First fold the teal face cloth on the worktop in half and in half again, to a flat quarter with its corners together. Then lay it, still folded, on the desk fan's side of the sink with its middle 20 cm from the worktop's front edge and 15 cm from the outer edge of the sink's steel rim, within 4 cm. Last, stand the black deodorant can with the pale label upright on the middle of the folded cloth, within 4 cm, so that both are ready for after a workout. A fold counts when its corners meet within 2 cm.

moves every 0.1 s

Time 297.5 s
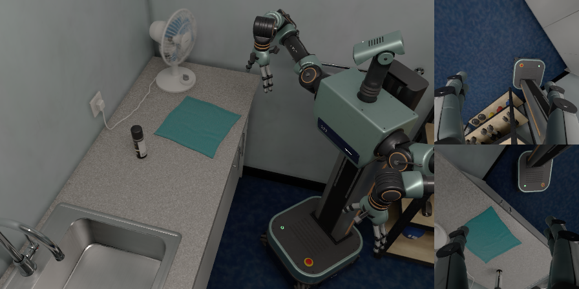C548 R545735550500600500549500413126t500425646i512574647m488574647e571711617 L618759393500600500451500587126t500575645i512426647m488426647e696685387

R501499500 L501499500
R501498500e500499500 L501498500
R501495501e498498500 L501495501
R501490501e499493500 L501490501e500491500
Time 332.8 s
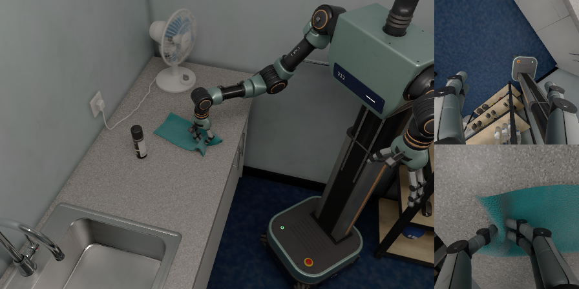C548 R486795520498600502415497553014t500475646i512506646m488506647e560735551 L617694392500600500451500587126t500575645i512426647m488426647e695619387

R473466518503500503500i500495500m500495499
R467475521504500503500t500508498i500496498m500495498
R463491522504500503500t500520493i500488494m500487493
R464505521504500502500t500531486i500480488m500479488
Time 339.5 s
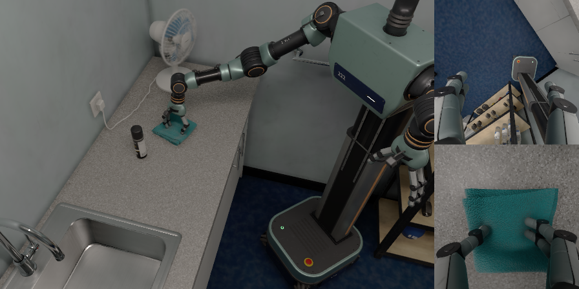C548 R457798539488598487415497553059t500462646i512538646m488538646e539716553 L618694393500600500451500587126t500575645i512426647m488426647e696620387

R506501480498500503500
R509501469497500505500t500498500
R510501461496500506500i500500501m500499500
R510501457496500507500
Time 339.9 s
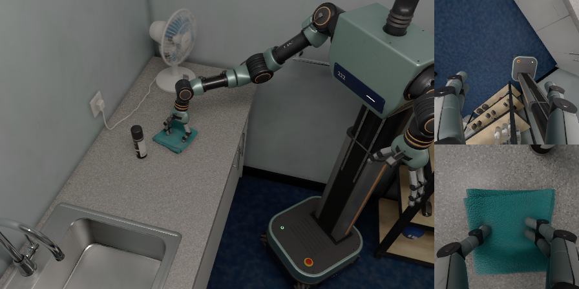C548 R459798525480596482416493553059t500462645i512538647m488538647e546724552 L618694393500600500451500587126t500575645i512426647m488426647e695620387

R510501455495500508500t500497500
R509501456495500507500
R507501455496500507500i500500499
R504500455496501507500
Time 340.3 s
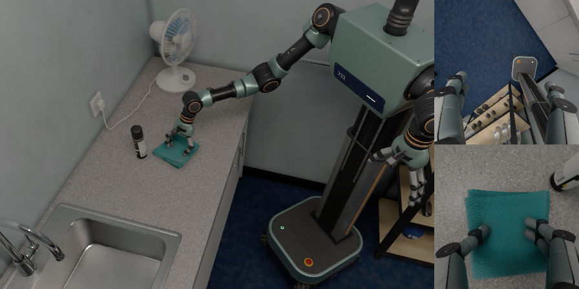C548 R462797505470592476417487554060t500461645i512538647m488538647e553730546 L618694393500600500451500587126t500575645i512426647m488426647e695619387

R502500456496501507500
R500500455496500507500
R500501455496500507500
R500501455497500507500
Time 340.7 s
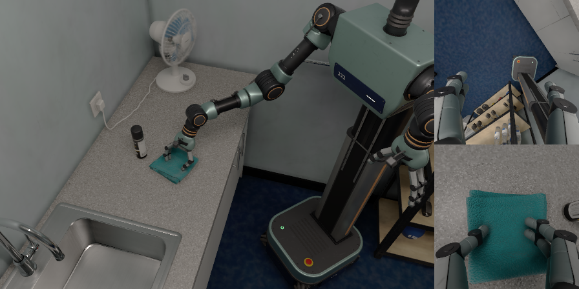C548 R461797486461587471418482555060t500461645i512538646m488538647e555731536 L618694393500600500451500587126t500575645i512426647m488426647e695619387

R501500455497500507500
R501500455496500507500t500497501
R501501456496500507500
R500501458496500507500
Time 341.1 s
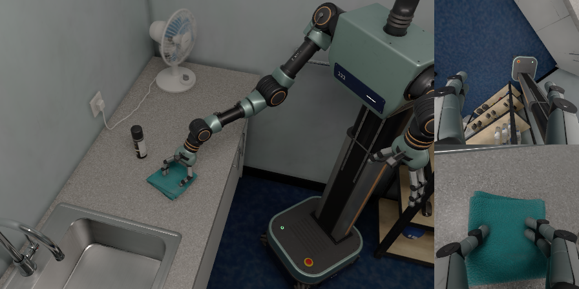C548 R460796469454582467420478556060t500461646i512538646m488538647e556729524 L618694393500600500451500587126t500575645i512426647m488426647e696619387

R501501461497500507500
R501501469498500505500
R501501477498500504500
R501501489
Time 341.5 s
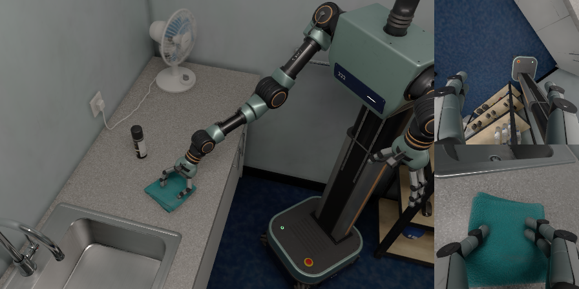C548 R460796455448577463422474557060t500461646i512538646m488538647e554724515 L618694392500600500451500587126t500575645i512426647m488426647e696619387

hold
hold
hold
R501489502499502501500t500493500i500504500m500504500
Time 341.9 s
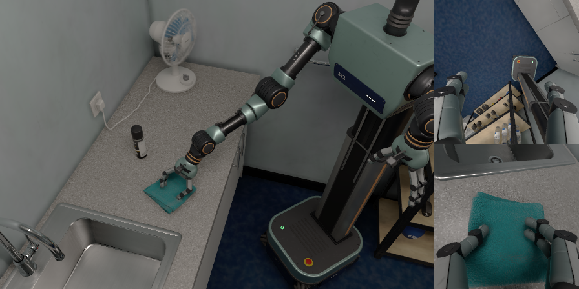C548 R460796454448577463422474557060t500461646i512538646m488538647e554723515 L618694393500600500451500587126t500575645i512426647m488426647e696620387

R500477506498505501500t500488500i500507501m500507500
R496470518495509502500t500489500
R492470532493513503500t500497500i500504500
R489478542491515503500t500502500
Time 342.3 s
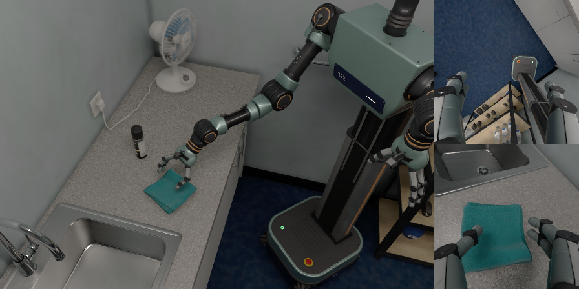C548 R457784463440572466433478571077t500451646i512545647m488544647e561731521 L618694392500600500451500587126t500575645i512426647m488426647e696620387

R486485548491515503500
R485489549491515503500
R485490550490516503500
R485490550490516503500
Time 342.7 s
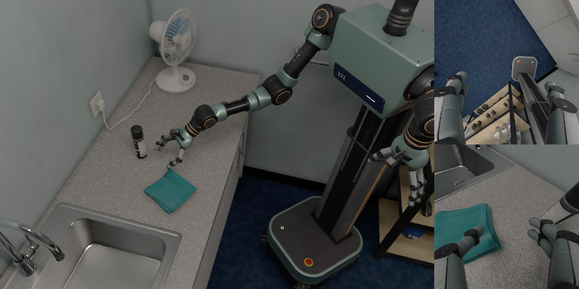C548 R451779485429565471452487587075t500453646i512545647m488544647e563736535 L618694393500600500451500587126t500575645i512426647m488426647e696620387

R485489549491515503500
R486489548491515503500
R487490545492515503500
R490491537493512502500
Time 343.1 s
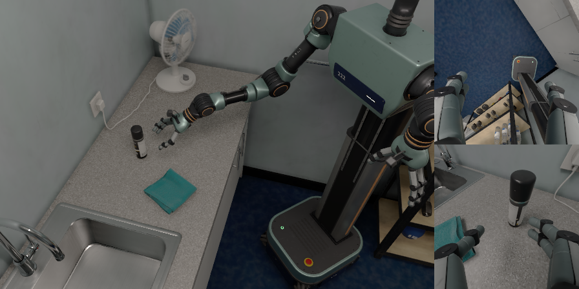C548 R444775505422559480473497596075t500453646i512545647m488545647e563737548 L618694393500600500451500587126t500575645i512426647m488426647e696620387

R493494525495508502500
R496497513
R499498505
R501498501500501500500
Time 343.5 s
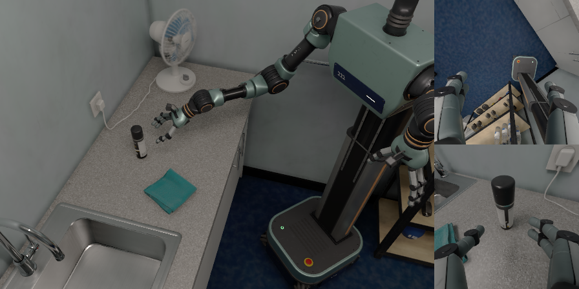C548 R442773510420557482478500598075t500453646i512545647m488544647e563736552 L618694393500600500451500587126t500575645i512426647m488426647e696619387

hold
hold
R501500500
R501504500e499504499 L502504501e500505499
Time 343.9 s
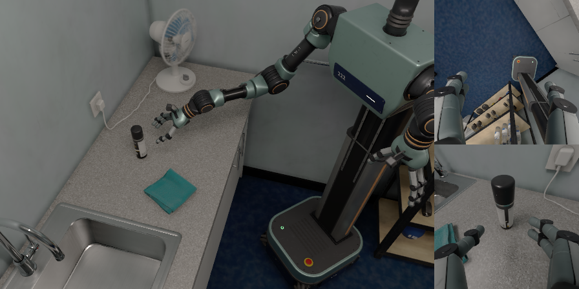C548 R443774509420557482479500598075t500453646i512545647m488544647e563736551 L618694393500600500451500587126t500575645i512426647m488426647e696620387

R501511501e499511499 L502511501e500512499
R501515501e499516500 L501515501e499515501
R501511501e499513500 L501512500e499511502
R500503501
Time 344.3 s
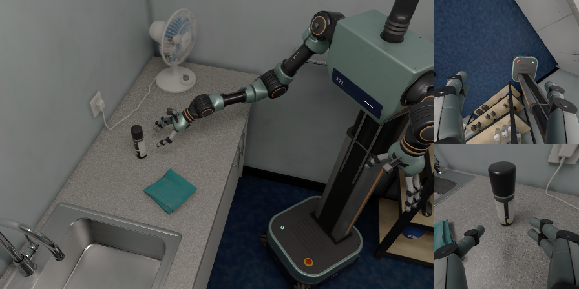C548 R443779509420557483479500598075t500453646i512545647m488544647e563742551 L618700392500600500451500587126t500575645i512426647m488426647e696625386

hold
R501499501
hold
hold
R491503498
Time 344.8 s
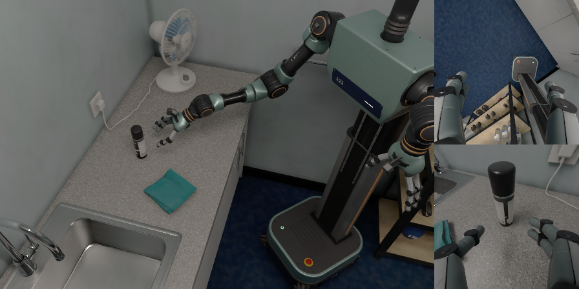C548 R443779510420557483479500598075t500453646i512545647m488544647e563742551 L618700393500600500451500587126t500575645i512426647m488426647e696626386

R481506495500499500500
R477507494
R477506495
R477504495
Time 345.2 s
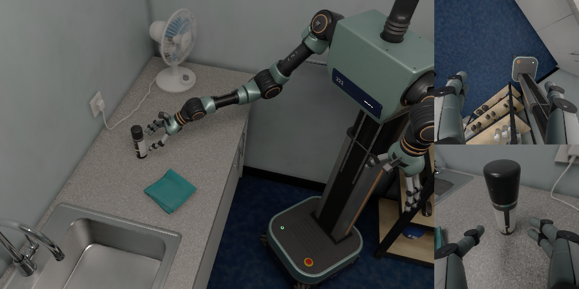C548 R433782507420557482478500597075t500453646i512545647m488544647e554737545 L618700392500600500451500587126t500575645i512426647m488426647e696626386

R478502496
R481501496
R484501497
R491500498
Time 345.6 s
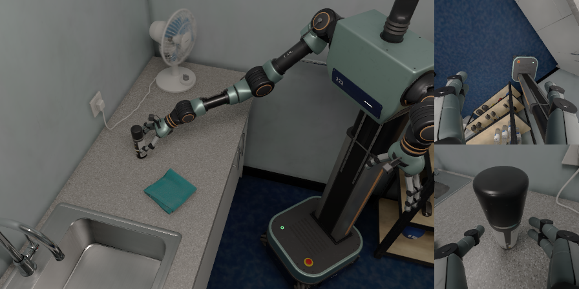C548 R424784505420557482478500597075t500453646i512545647m488544647e544728537 L618700393500600500451500587126t500575645i512426647m488426647e696626386

hold
hold
hold
hold
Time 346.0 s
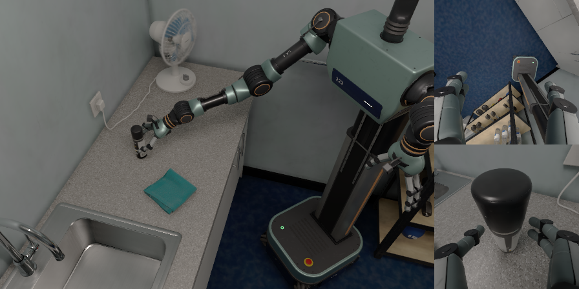C548 R423784505420557482478500597075t500453646i512545647m488544647e543727537 L618700393500600500451500587126t500575645i512426647m488426647e696626386

hold
R501499502
hold
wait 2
Rt500505500i500495500m500495500
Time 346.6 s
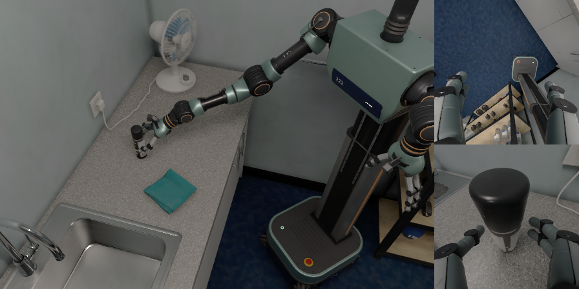C548 R423784505420557482478500598075t500453646i512545647m488544647e543727537 L618700393500600500451500587126t500575645i512426647m488426647e696626386

hold
Ri500495500
Rt500504500i500495500m500495500
Rt500504500i500495500m500495500
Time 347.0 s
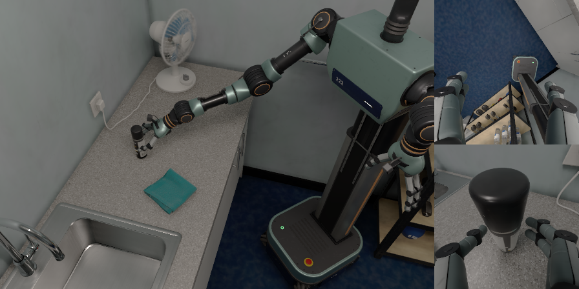C548 R423784505420557482478500598064t500458646i512540647m488540647e543727537 L618700393500600500451500587126t500575645i512426647m488426647e696626386

Rt500505500i500495500m500495500
Rt500505500i500495500m500495500
Rt500505500i500495500m500495500
Rt500505500i500495500m500495500
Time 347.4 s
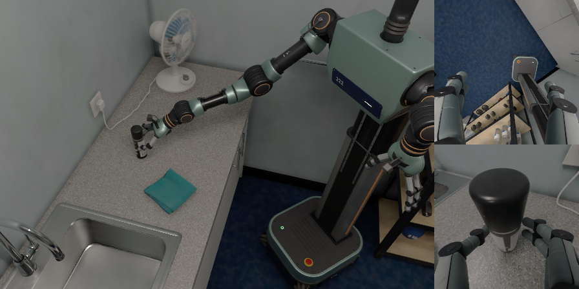C548 R423784505420557482478500598052t500464646i512533647m488533647e543727537 L618700393500600500451500587126t500575645i512426647m488426647e696626386

Rt500505500i500495500m500495500
Rt500506500i500495500m500494500
Rt500500499i500495500m500494500
Ri500495500m500499500
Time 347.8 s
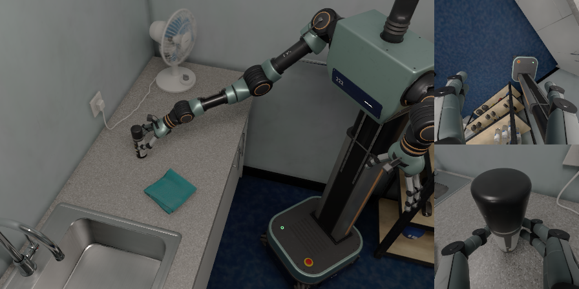C548 R423784505420557482478500598045t500467646i512528647m488529647e543727537 L618700393500600500451500587126t500575645i512426647m488426647e696626386

Ri500495500
Ri500495500
Rt500513498i500492498m500489498
Rt500526493i500483495m500480494
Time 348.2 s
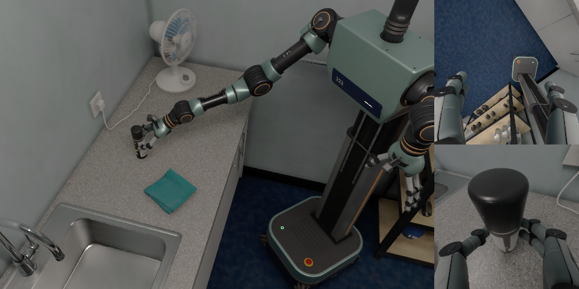C548 R423784505420557482478500598042t500467645i512525647m488527647e543727537 L618700393500600500451500587126t500575645i512426647m488426647e696626386

Rt500535487i500476491m500473491
R501492501i500476491
R501481501t500534486i500474490m500473490
R504470496500499500500t500533487m500472490
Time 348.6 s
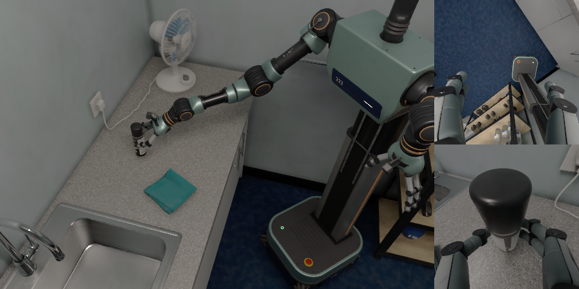C548 R423781505420557482478500598040t500469645i512525647m488527647e544728538 L618700392500600500451500587126t500575645i512426647m488426647e696626386

R511464488500498500500
R519469477500496500500
R525483467500493500500
R528493462500492500500
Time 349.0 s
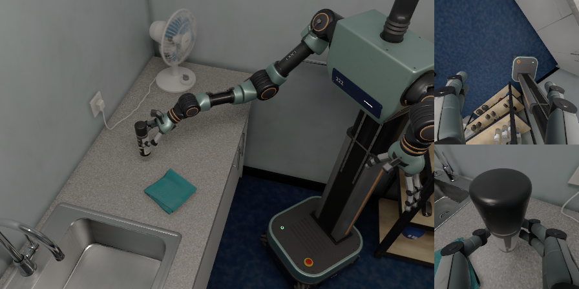C548 R432769493422558476470500595040t500469645i512525647m488527647e550733539 L618700393500600500451500587126t500575645i512426647m488426647e696626386

R529497460500492500500
R530497460500492500500
R529497462499492500500
R529498461499492500500
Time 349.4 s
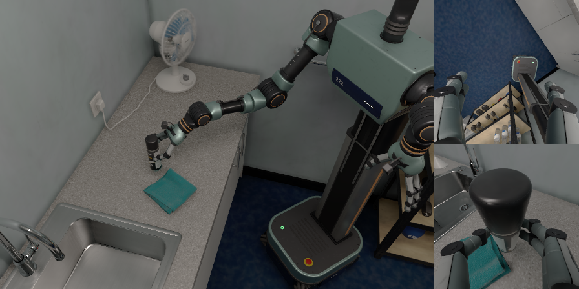C548 R444768475425558467459500591040t500469645i512525647m488527647e558738532 L618700392500600500451500587126t500575645i512426647m488426647e696626386

R529498462500492500500
R529499462500492500500
R528502463500492500500
R521508472499494500500
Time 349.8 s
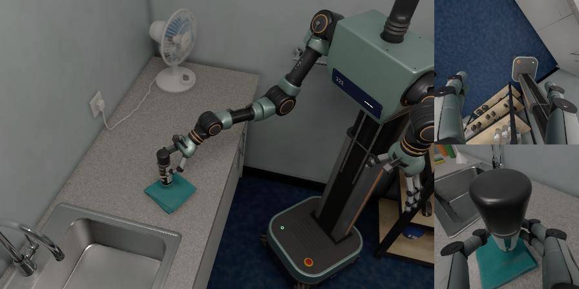C548 R456769458430558458449500586040t500469645i512525647m488527647e566740524 L618700392500600500451500587126t500575645i512426647m488426647e696626386

R511515487499497500500
R505515497
R501507501500499500500
hold
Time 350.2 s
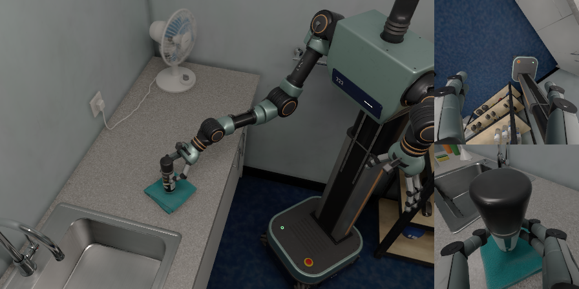C548 R458774456431558457447500585040t500469645i512525647m488527647e567741522 L618700392500600500451500587126t500575645i512426647m488426647e696626386

hold
hold
R501502501
R501506502
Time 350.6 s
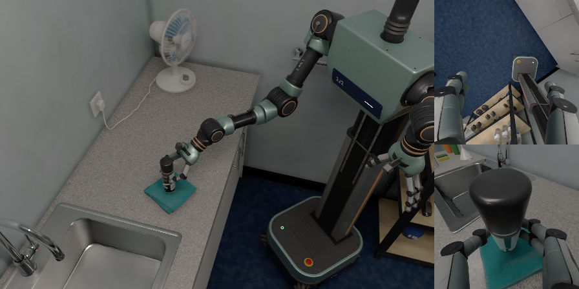C548 R458775456431558457447500585040t500469645i512525647m488527647e567741522 L618700392500600500451500587126t500575645i512426647m488426647e696626386

R501508502 L501499502
R501508502
R501508501
R501507501
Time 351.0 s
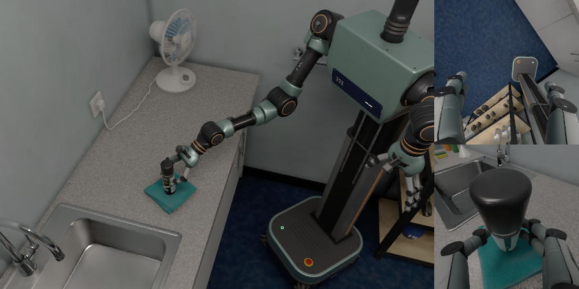C548 R458779456431558457447500585040t500469645i512525647m488527647e567741522 L618700393500600500451500587126t500575645i512426647m488426647e696626386

hold
hold
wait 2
R500500502t500517495i500486496m500485496
Rt500501500i500499500m500499500
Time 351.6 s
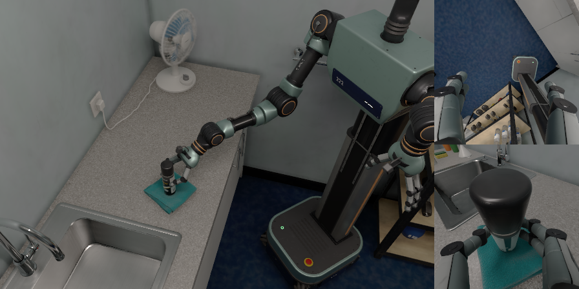C548 R458780456431558457447500585040t500469645i512525647m488527647e567740522 L618700392500600500451500587126t500575645i512426647m488426647e696626386

Rt500499500i500501500m500501500
Rt500498500i500503500m500503500
Rt500497500i500504500m500504500
Rt500493500i500511500m500510500
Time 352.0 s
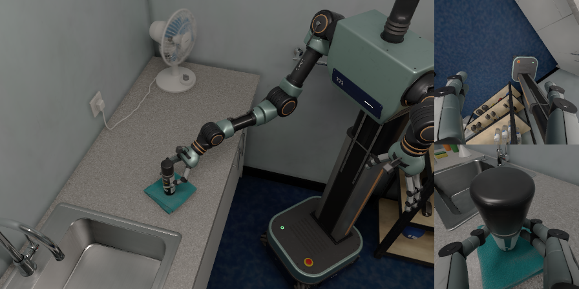C548 R458780456431558457447500585046t500466645i512528647m488530647e567740522 L618700392500600500451500587126t500575645i512426647m488426647e696626386

Rt500487500i500516500m500515500
Rt500491500
Rm500507499
hold
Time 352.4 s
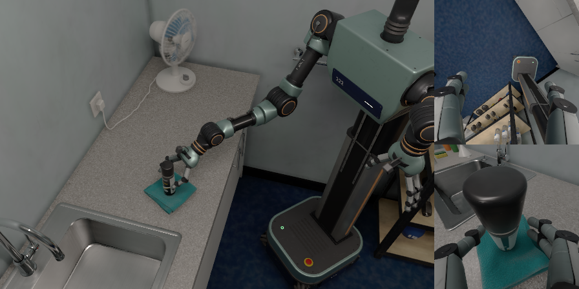C548 R458780456431558457447500585071t500455645i512543647m488543647e567740522 L618700392500600500451500587126t500575645i512426647m488426647e696626386

R506498504
R514496509
R521494513
R524493516
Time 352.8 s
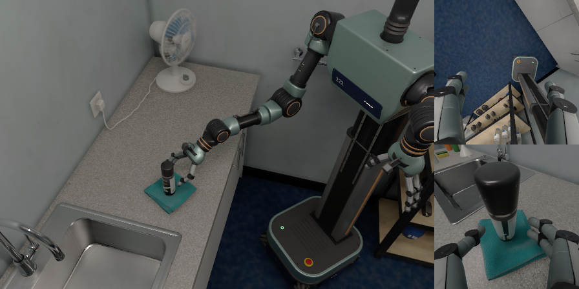C548 R463779459431558457447500585071t500455645i512544647m488544646e573744525 L618700392500600500451500587126t500575645i512426647m488426647e696626386

R526491517
R527487518
R528483519
R529479519
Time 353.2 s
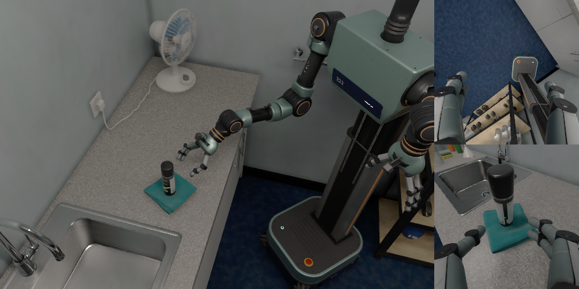C548 R475774467431558457447500585071t500455645i512544647m488544646e584749531 L618700393500600500451500587126t500575645i512426647m488426647e696625386

R528479518
R522482514
R513489509
R505495504
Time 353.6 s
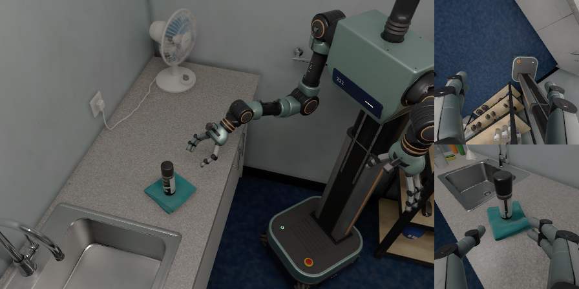C548 R485766472431558457447500585071t500455645i512544647m488544646e593751535 L618700393500600500451500587126t500575645i512426647m488426647e696625386

hold
hold
hold
hold
hold
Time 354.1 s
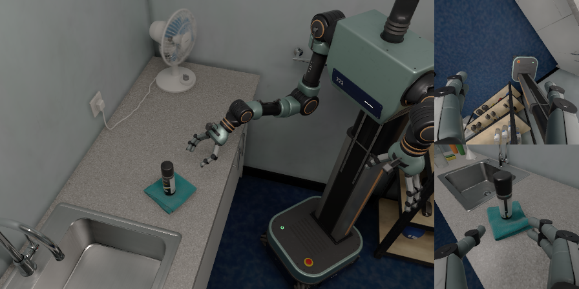C548 R484766472431558457447500585071t500455645i512544647m488544646e593751535 L618700392500600500451500587126t500575645i512426647m488426647e696625386

hold
hold
hold
hold
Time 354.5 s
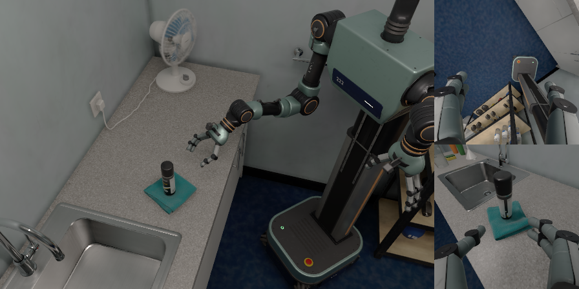C548 R485766472431558457447500585071t500455645i512544647m488544646e593751535 L618700392500600500451500587126t500575645i512426647m488426647e696625386

hold
hold
hold
hold
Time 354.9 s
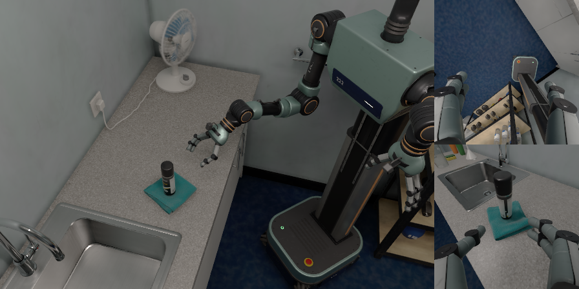C548 R485766472431558457447500585071t500455645i512544647m488544646e593751535 L618700392500600500451500587126t500575645i512426647m488426647e696625386

done
